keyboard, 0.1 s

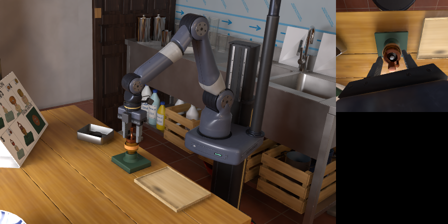R -105 665 1402, 1 100 0, 83 -1 -56, 56. Camera 786, 2 36 93, 100 -6 0

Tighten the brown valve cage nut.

> q12
